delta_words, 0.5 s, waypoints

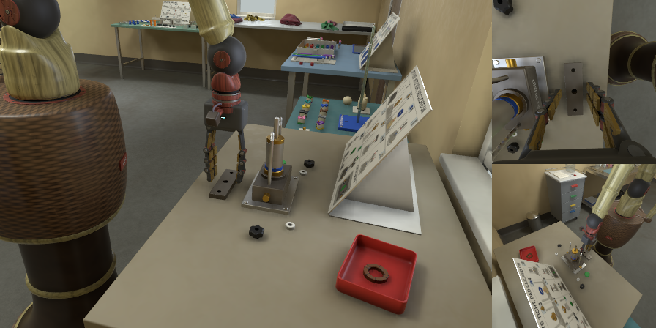R -37 424 805, 0 100 0, -97 0 26, 56. Base. Camera 1263, 1 44 90, 100 -3 0

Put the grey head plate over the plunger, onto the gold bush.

R down 15 away 2 tipaway 0 B500500500
